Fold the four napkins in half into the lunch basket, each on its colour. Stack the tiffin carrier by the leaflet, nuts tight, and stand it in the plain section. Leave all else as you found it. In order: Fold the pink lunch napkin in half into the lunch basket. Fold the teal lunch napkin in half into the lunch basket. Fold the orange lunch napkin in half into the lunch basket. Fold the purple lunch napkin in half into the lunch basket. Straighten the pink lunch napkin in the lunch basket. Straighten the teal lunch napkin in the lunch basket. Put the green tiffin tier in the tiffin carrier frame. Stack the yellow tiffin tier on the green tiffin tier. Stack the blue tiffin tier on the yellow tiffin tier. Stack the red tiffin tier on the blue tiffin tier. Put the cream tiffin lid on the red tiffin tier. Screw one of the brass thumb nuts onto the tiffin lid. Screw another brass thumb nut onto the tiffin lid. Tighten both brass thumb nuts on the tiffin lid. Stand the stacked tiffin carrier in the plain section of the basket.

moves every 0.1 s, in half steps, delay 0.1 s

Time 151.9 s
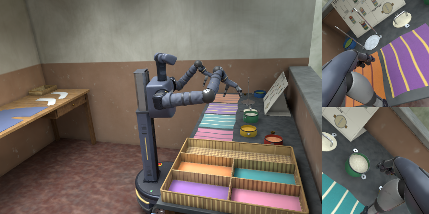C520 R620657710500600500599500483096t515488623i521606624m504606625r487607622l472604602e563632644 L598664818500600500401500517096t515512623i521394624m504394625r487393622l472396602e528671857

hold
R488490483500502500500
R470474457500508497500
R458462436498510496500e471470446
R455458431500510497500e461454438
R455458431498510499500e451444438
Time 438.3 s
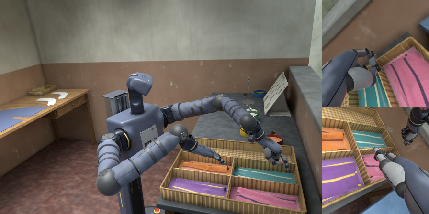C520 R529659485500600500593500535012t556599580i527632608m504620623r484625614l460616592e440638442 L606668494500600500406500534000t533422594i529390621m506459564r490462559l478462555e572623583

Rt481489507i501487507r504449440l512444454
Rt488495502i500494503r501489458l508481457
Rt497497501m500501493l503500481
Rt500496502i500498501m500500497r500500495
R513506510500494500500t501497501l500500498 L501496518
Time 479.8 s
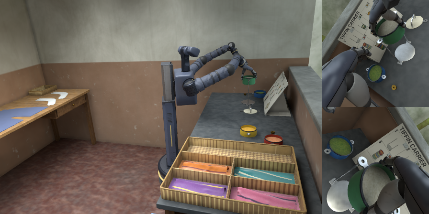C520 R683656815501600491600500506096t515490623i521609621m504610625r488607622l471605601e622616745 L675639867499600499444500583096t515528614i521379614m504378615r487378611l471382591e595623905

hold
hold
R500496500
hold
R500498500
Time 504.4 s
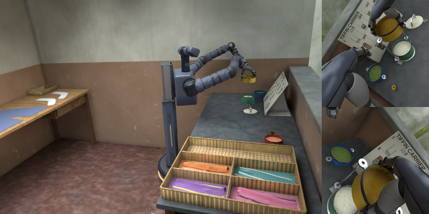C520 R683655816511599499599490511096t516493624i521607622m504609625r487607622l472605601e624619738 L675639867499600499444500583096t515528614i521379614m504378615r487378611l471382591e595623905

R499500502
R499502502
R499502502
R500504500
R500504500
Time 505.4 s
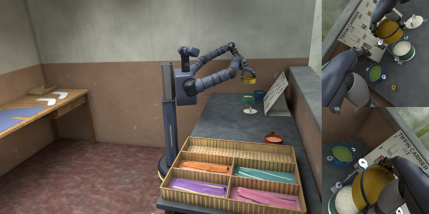C520 R683657816511599498599490511096t516493624i521607622m504609625r487607622l472605601e625620738 L675639867499600499444500583096t515528614i521379614m504378615r487378611l471382591e595623905

R500504500
R497502500
R498500499
hold
Rt493518501i499493502m502480502
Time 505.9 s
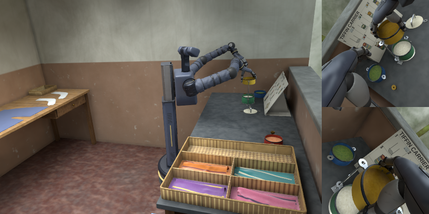C520 R683659816511599499599490511096t516493624i521607622m504609625r487607622l472605601e625621738 L675639867499600499444500583096t515528614i521379614m504378615r487378611l471382591e595623905

hold
R497500500
R498514499
R500530497
R501536498
R500538500e503512500
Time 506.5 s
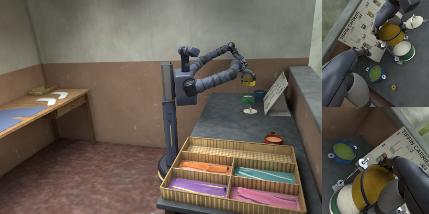C520 R683663816511599499599490511096t516493624i521607622m504609625r487607622l472605601e625623738 L675639867499600499444500583096t515528614i521379614m504378615r487378611l471382591e595623905

R500538500
R500538500
R498538499
R498538499e507530498
R497540498e508540496
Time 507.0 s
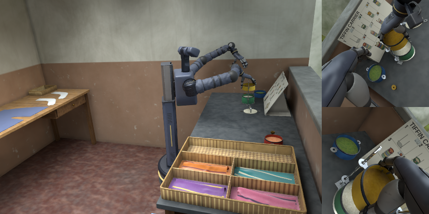C520 R683674816511599498599490511096t516493624i521607622m504609625r487607622l472605601e626627737 L675639867499600499444500583096t515528614i521379614m504378615r487378611l471382591e595623905

R496540499
R498540499
R498536499
R498524499
R500512500
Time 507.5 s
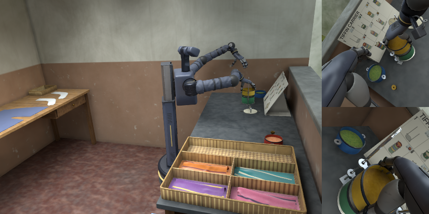C520 R682685816510599499599490511096t516493624i521607622m504609625r487607622l472605601e628636736 L675639867499600499444500583096t515528614i521379614m504378615r487378611l471382591e595623905

R500506500
R498506499
R500508497
R500508497500502500500e500514497
hold
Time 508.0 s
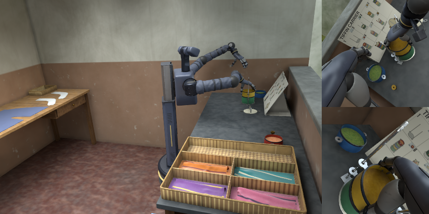C520 R683688816511599499599490511096t516493624i521607622m504609625r487607622l472605601e628638736 L675639867499600499444500583096t515528614i521379614m504378615r487378611l471382591e595623905

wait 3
R500498500t495513502i499495502m501485502r502489502
Rt498505501i500498501m500495501r501496501
Rt500499500i500501499m500501499r500501500l500501500
Rt500499500i500502498m500503498r500502499l500502498
Rt500498500i500503498m500503498r500503498l500503498
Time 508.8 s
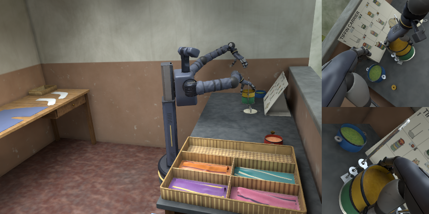C520 R683688816510599499599490510096t516490623i521608622m504610625r487608622l472606601e628639736 L675639867499600499444500583096t515528614i521379614m504378615r487378611l471382591e595624904

Rt500498500i500505497m500504498r500504497l500504497
Rt500489495i500515491m500510493r500512492l500510492
Rt504481488i500517489m500511491r501509494l499510492
Rt499483488i500512492m500506494r500508494
Rt497493494i500503498l500502498
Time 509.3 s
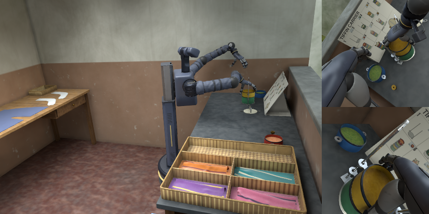C520 R683688816511599499599490510096t517478619i521622613m504620618r487619615l472616593e628639736 L675639867499600499444500583096t515528614i521379614m504378615r487378611l471382591e595624904

Rt497502500i500497503
Rt499503502i500494505
hold
Rt500501501
hold
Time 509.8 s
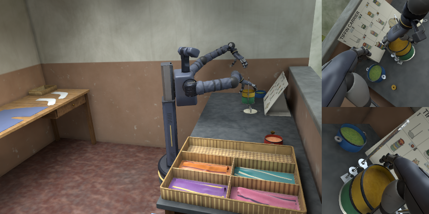C520 R683688816511599499599490510096t515472614i521621614m504622615r487622612l472618591e628639736 L675639867499600499444500583096t515528614i521379614m504378615r487378611l471382591e595624904

hold
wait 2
R500484500t500497498i500503498m500502498r500503498l499503497 Lr500499500
R500468500
R500458500
R500456500
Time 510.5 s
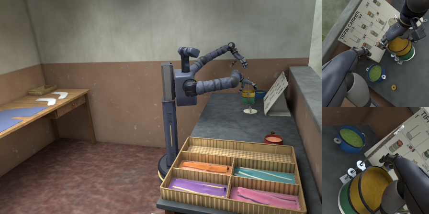C520 R683685816510599499599490510096t515471613i521623613m504623614r487624610l471620589e628638736 L675639867499600499444500583096t515528614i521379614m504378615r487377611l471382591e595624904

R500438500m500501500
R500422500
R498410499e494450505
R497410500e491448508
R500410500e488450509
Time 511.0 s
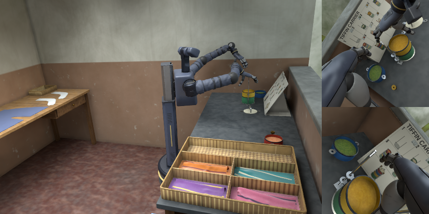C520 R683667816510599499599490510096t515470612i522623613m504625613r487625610l471621589e627629737 L675639867499600499444500583096t515528614i521379614m504378615r487377611l471382591e595623905

R501418498e483444510
R502436491501502506500e485450506
R499460484502506511500
R499470482504508515500
R500472477504508515500 L501502498500498500500
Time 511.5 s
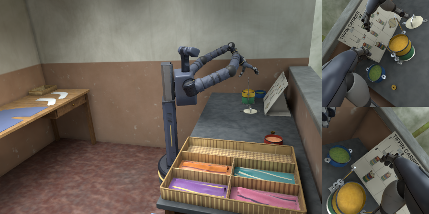C520 R683648814506600499599494508096t515470612i522623613m504625613r487625610l471621588e623617739 L675639867499600499444500583096t515528614i521379614m504378615r487377611l471382591e595623905

R493478460500504510500 L507504498500494500500
R481484438 L514506498501490498500
R478484426 L518506496501490498500
R479486422 L520508493500488500500
R481496423500502500500 L527514490500482500500
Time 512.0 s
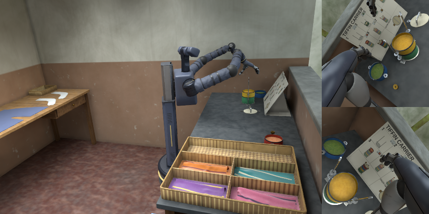C520 R679643802499600500600501505096t515470612i522623613m504625613r487625610l471621588e624615729 L678640867500600500439500579096t515528614i521379614m504378615r487377611l471382591e596623904

R482506421 L536522489500478500500
R483508420 L538524489500476500500
R483510417499502502500 L538522489500474500500
R483512417 L538522489501474498500
R483512417500502503500 L537524491501476498500
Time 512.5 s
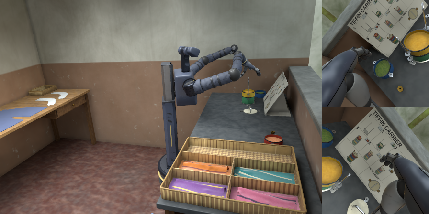C520 R674643780500600500600500503096t515470612i522623613m504625613r487625610l471621588e622618707 L687646864499600499424500565096t515528614i521379614m504378615r487377611l471382591e599624901

R482510414 L537524491500476500500e514494485
R482510414500502500500 L537524491500476500500
R481508413e463510427 L538524489501474498500
R481508416499502502500 L538524489501476498500
R485512416499502502500 L530522490500478500500
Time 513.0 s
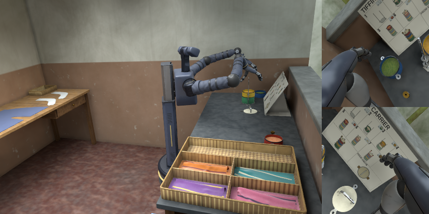C520 R669646757500600500600500501096t515470612i522623613m504625613r487625610l471621588e614622686 L697652862499600500411499546096t515528614i521379614m504378615r487377611l471382591e604623897

R493518417500502500500 L522522491498482499500
R495520416500504500500 L516520492498484499500
R495520416 L515516494498484499500
R494520415 L516516492498484499500
R495524414500502500500e446518449 L517518490498484499500
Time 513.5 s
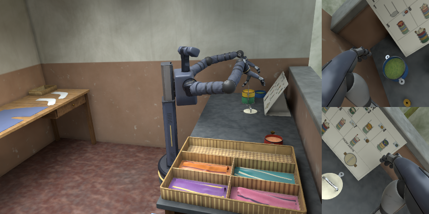C520 R667651735499600500600501499096t515470612i522623613m504625613r487625610l471621588e602629669 L704658859499600499404500530096t515528614i521379614m504378615r487377611l471382591e607624894

R495522414500504500500 L517518490500484500500
R492520414 L516518489499484502500
R491520416499502502500 L517518490497482500500
R494522415499504502500 L517518490498484499500
R494522415 L519518492498484499500
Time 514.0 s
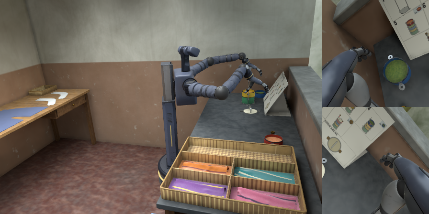C520 R665657711499600500600501497096t515470612i521623613m504625613r487625610l471621588e587634657 L708663857499600497401500514096t515528614i521379614m504378615r487377611l471382591e610625890

R492520414500502500500 L518518493500484500500
R491518416500502500500 L517516490500484500500
R491518416500504500500 L517516490498484499500
R493520417 L517518490497482500500
R494522418 L517518490497482500500
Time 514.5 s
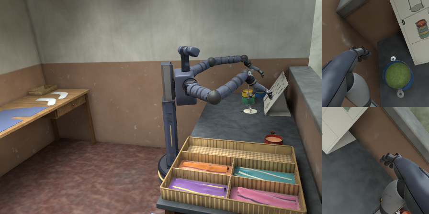C520 R663662688499600500600501494096t515470612i521623613m504625613r487625610l471621588e574638650 L713667854500600496400500499096t515528614i521379614m504378615r487377611l471382591e614626886

R494522418498502499500 L517518490498484499500
R494522418498504499500 L519516492500484500500
R495520416500504500500 L517516490500484500500e514498471
R497520415e472504494 L516518492498484499500
R495520414500502500500 L516516492498484499500
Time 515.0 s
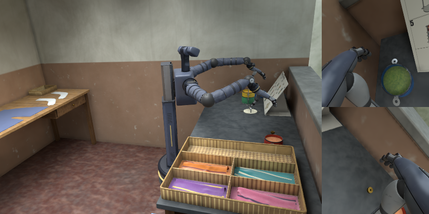C520 R662668666499600500600501492096t515470612i521623613m504625613r487625610l471621588e564641647 L718672852501600494401500484096t515528614i521379614m504378615r487377611l471382591e618627879

R492520414500504500500 L514516491497484500500
R493526417 L513522492499486502500
R498528423498502499500 L512524491500490500500
R499532424498502499500 L509526492500492500500
R498530423 L509528492498492499500
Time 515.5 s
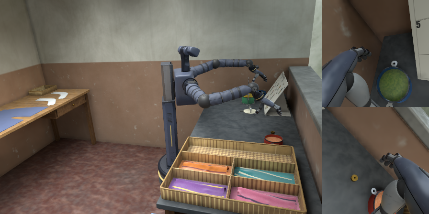C520 R661675643499600500599501490096t515470612i521623613m504625613r487625610l471621588e559642646 L722678849501600493404499471096t515528614i521379614m504378615r487377611l471382591e621628873

R498532423500504500500 L508528493498492499500
R499534422 L507526490498492499500
R499532422 L507526490500492500500
R498528426498502499500 L506526492500492500500
R498516456 L505516496
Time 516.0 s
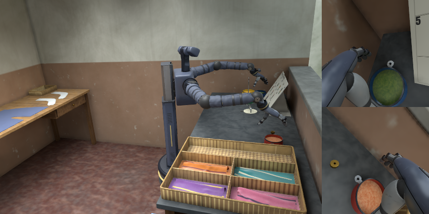C520 R660683622499600501599501488096t515470612i521623613m504625613r487625610l471621588e562643647 L724685847502600492407499464096t515528614i521379614m504378615r487377611l471382591e624632869

R498506486
hold
hold
R502516501500502500500 L499512502500498500500
R502532501 L500524503
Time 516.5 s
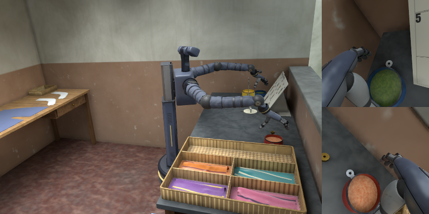C520 R660686617499600500599501487096t515470612i521623613m504625613r487625610l471621588e563644647 L725687846503600492408499462096t515528614i521379614m504378615r487377611l471382591e624633868

R502538501500502500500 L499532504501498498500
R502536501 L499530504
R499534502500502497500 L499530504
R499536502 L500532503
R498538499500500500500 L501534498
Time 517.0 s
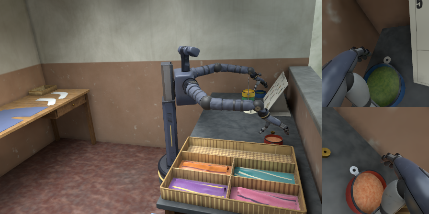C520 R660695617500600500599500485096t515470612i521623613m504625613r487625610l471621588e562645647 L725695847503600492408500460096t515528614i521379614m504378615r487377611l471382591e624637868

R501538498 L501534498
R501536498 L500536500
R502532501 L500532500
R500520500 L498520499
R500506500
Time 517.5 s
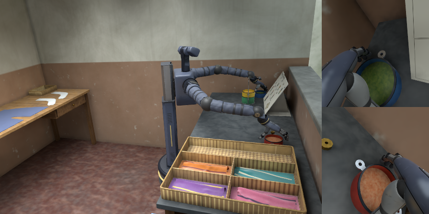C520 R660705617500600500599500485096t515470612i521623613m504625613r487625610l471621588e563647647 L725704847503600492408500461096t515528614i521379614m504378615r487377611l471382591e625642867

L499500502
hold
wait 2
Rt500505503i500494504m500494504r500494504l501498503 Lt500495504i500505504m500505504r500505504l501503503
hold
Ri500495504m500495504r500495504l501497503 Lt500496503i500506504m500505504r500506504
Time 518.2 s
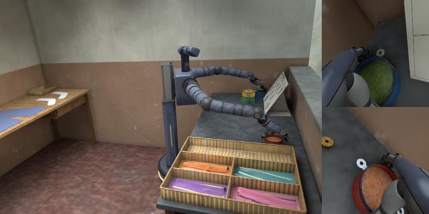C520 R660706617500600500599500485096t515471613i521622613m504624614r487624611l471620589e564648648 L725705847504600492408500460096t515527614i521379615m504379616r487378612l471382591e625642867

Ri500496503m500495503r500495503l501495505 Li500507504m500506503r500506504l500504503
Ri500496503m500495503r500495503l500495505 Li500506504m500506504r500506504l500504503
Rt500501501i500494504m500495504r500495503l500495504 Lt500498500i500505503m500505503r500505503l500504504
Rt500503502i500495503m500496503r500496503l500495504 Lt500496502i501500500m500505503r500506503l500506505
Rt500504502i500494503m500495503r500496503l500492505 Lt500496502m500506503r500506503
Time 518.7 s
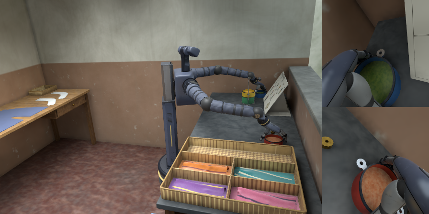C520 R660706617500600500599500485096t515475616i521614619m504615620r487615616l472611597e563648648 L725705847504600492408500460096t515522618i521386620m504388623r487387619l472388596e625642867

Rt500505503i500498501m500494503r500496503l500492505 Lt501496502i500500499m500505502r500505502l500504503
Rt500504502i500499500m500495502r500495503l500494503 Lt501494503m500501500r500505501l500506504
Rt501504502m500495502r500494502l500499501 Lm500500499r500505500
Rt501505503m500500499r500494501 Lt500496503i500499500r500503500
Ri500501500m500501500r500495501 Lt500498501m500501501r500499501l500499499
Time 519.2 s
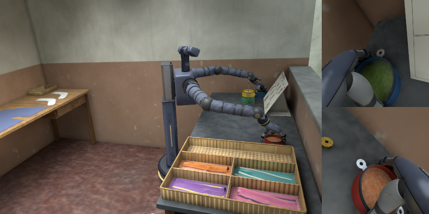C520 R661706617500600500599500485096t515482619i521611621m504609624r488608621l472602603e564648648 L725705847504600492408500460096t515516621i521387620m504391624r487394621l472397603e625642867

Rt500504503m500501500r500502500l500498501 Lt500488503i500505502m500505502r500499501
Rt500505501i500498501m500497501r500499501l500501500 L500498500500498500500t501474505i499512504m500509502
Rt500518504i499490503m500493501r500496501 L502500501t501467504i499516504m500512501r501506501
Rt501533505i499485504m500490501r500496501 Lt500472503m500513501r501508502
Rt501536506i499485504r500496501 Li499514504m500514502l499498499
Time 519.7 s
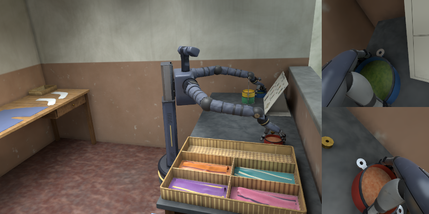C520 R660705617500600500599500485096t515480620i522611621m504610624r487608621l472603603e563648647 L725705847504600492408500460096t516509623i521390621m504390624r487393621l473399604e625642867

Rt500530503i499485504m500487502r501492502l499500500 Lt499474503i499511504r501508502
Rt499525503m501486502r501490502
Ri499485504m501485502 Lt498473503l500498499
Rt498526503i499486504m501486502l500501499
hold
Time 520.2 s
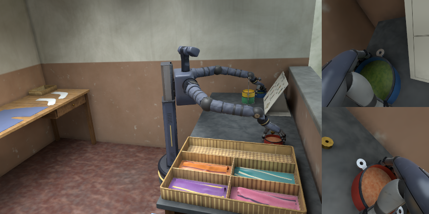C520 R660705617500600500599500486096t516490623i522607622m504608624r487606621l472601604e563648647 L725705847504600492408501460096t517510623i521390621m504391625r487394622l472398603e625642867

L502496501
L502484501t496473503i499514504m501515502
L503468500
Rt495527502l501502499 L501456498t495475502i499510503e496472502
Re502498501 L501448498e496468502
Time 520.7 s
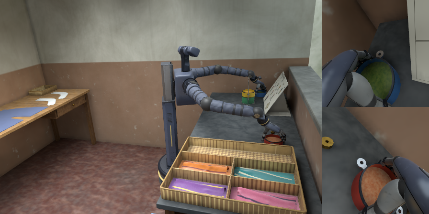C520 R660705617500600500599500485096t518489623i522609622m503609624r487607621l472601604e563648647 L725701847503600492408500460096t516509623i521393622m503392625r487394622l472397603e625641867

L500444500e498472503
Rt494525502r502489503l501499501 L500442500e495472504
Rt493525502m502484502r502493502 L498442503e495472504
L499438504e493472502
Rt493524502r502492502l500501499 L499434504i499509502m502514501r502509502e494470501
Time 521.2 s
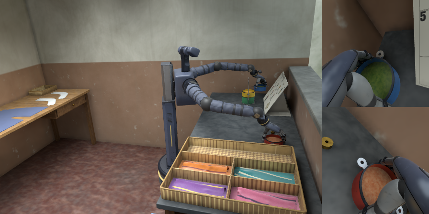C520 R660705617500600500599500485096t517491623i522610621m503611624r487608621l473602603e563648647 L725686848504600492408500460096t515508623i521393622m503391625r487393622l472397603e624633868

L498434503e494472501
L496436505e494472501
Rt493524502l499503498 L498452503e496478499
L499476502e498490499
Le498498499
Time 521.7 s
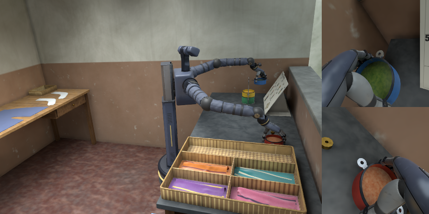C520 R660705617500600500599500485096t515491623i522610621m503611624r487608621l472605602e563647647 L724671849504600492408500460096t515508624i521393622m504391625r487393622l472397603e623626868

hold
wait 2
Rt495523502i497483505m503483502r503490503 Lt496476502m501515502r502510502
L501496496
hold
hold
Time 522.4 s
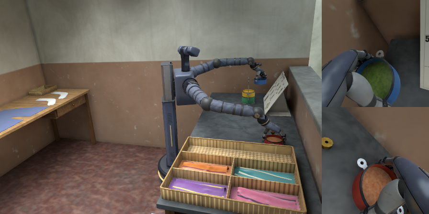C520 R661705617500600500599500485096t514492623i522610621m504610624r487609621l471606601e563647647 L724671849503600492408500460096t515508623i522393622m504391625r487393622l472397603e623626868

hold
L492462497500514500500
L486426492500528500500
Rt496522502r502489503 L482406491500534497500i498507502r502511502
L481414488501534498500
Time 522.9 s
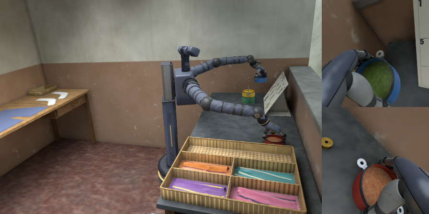C520 R661705617500600499599500485096t514491623i522610621m504610624r487609621l471606601e563647647 L723663848503600492405500469096t515508623i522393622m504391625r487393621l472397603e622623870

L481436486501532498500
L480460480500530500500e489482512
L480472480500528500500
L481474478500528500500
Rt497521502r502488503 L481474478500528500500
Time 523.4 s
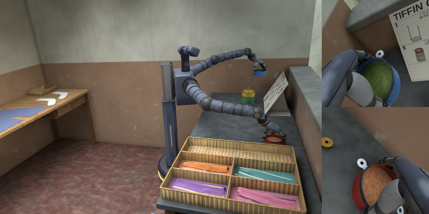C520 R661705617500600500599500485096t514492623i522610621m504610624r487609621l471606601e563647647 L718648844502600492400501498096t515508623i521393622m504391625r487393621l472397603e619618873

L483474480500528500500
L483474480500530500500
L481474478500530500500
L481472478498528499500
L481474478500528497500
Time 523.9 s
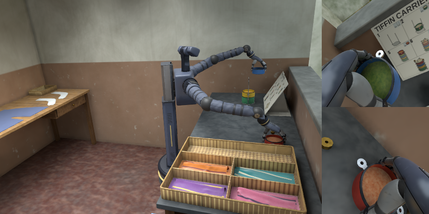C520 R661705617500600500599500485096t514491623i522610621m504610624r487608621l471606601e563647647 L713642838499600492403501525096t515508623i521393622m504391625r487393621l472397603e618617874

L475482476501530498500t496477502m502516502r502512503
Rt498520502i496482504r502487503 L470492473500530500500
L469498472500530500500
L468498473500530500500e496500509
L468496473500532500500
